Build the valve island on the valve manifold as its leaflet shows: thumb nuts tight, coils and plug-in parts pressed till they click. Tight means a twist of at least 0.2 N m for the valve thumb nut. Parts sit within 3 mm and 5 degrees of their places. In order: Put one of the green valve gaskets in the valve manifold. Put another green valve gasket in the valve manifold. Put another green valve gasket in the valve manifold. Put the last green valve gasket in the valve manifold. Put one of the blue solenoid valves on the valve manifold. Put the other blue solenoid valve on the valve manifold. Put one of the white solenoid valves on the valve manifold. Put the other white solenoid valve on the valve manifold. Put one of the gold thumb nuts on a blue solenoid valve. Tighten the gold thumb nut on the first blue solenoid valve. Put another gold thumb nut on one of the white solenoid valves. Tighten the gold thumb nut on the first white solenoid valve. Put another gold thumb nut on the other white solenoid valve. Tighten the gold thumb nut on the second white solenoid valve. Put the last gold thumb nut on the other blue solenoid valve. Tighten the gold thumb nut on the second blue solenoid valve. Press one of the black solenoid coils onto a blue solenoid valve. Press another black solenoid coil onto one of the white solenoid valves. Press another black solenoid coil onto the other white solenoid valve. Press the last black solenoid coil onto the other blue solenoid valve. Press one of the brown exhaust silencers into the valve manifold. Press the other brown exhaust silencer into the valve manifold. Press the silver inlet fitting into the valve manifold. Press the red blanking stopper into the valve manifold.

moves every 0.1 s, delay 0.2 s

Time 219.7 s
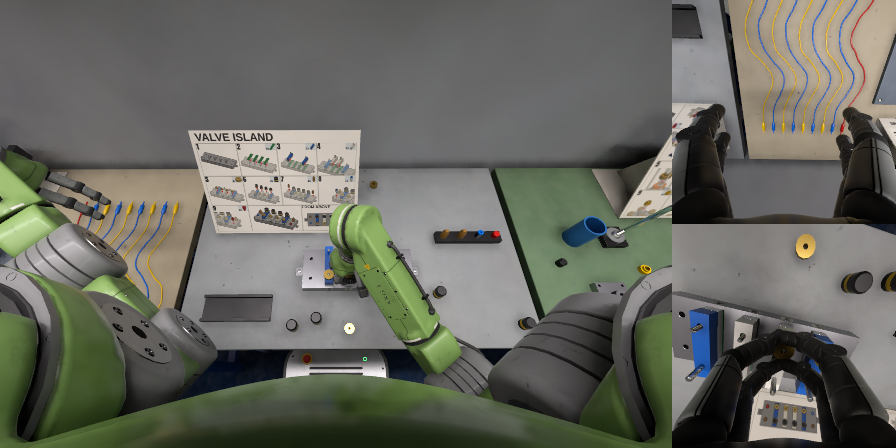C562 R508669303501600502401501484000t519495647i518501643m482503643r482494646e551628242 L356626325500600500400500501126t518574647i518426647m482426647r482574647e412589278 E500562

R502500499499553500500e500500500
R502500499500553501500e500500500
R502500499500553500500e500501500
R502500499500553500500
R502500499500550500500t499531478
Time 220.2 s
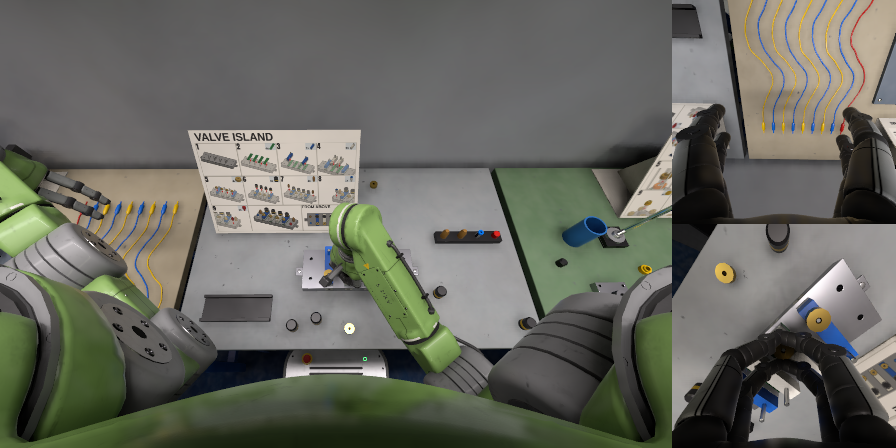C562 R508669303501600500433501574000t519495647i518501643m482503643r482494646e551628242 L356625325500600500400500501126t518574647i518426647m482426647r482574647e412589278 E500562

R502500499500543500500
R502500499500530500500
R502500499500513500500
R502500499500503500500t499529481i500468477m500468477r500537472
Rt499530480i500467476m500467476r500538471
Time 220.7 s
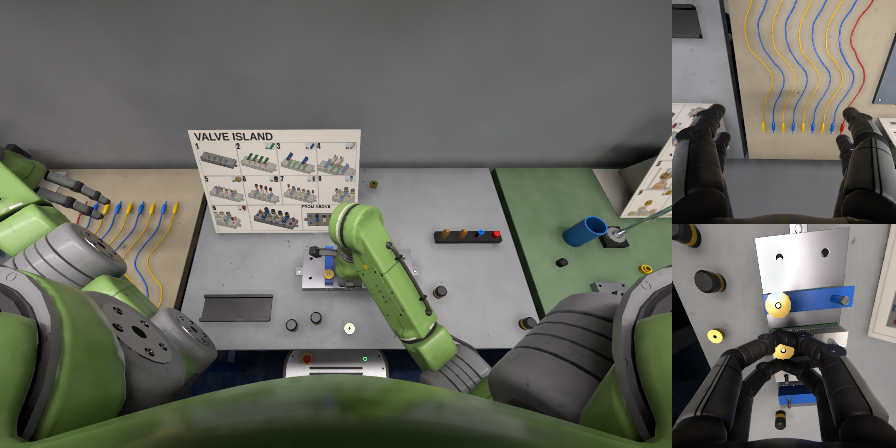C562 R508669303501600499510501599000t519495647i518501643m482503643r482494646e550631243 L356625325500600500400500501126t518574647i518426647m482426647r482574647e412589278 E500562

Rt499531479i500466474m500465474r500540469
Rt499527481i500469477m500469477r500536472
R501500499500498500500t499513491i500486491m500485491r500520487
R501499499500494500500t499495498i500507501m500506501r500498498
R502499499500488500500t499489500i500516503m500514503r500490500
R502499499500476500500t500489501i500516504r500491501
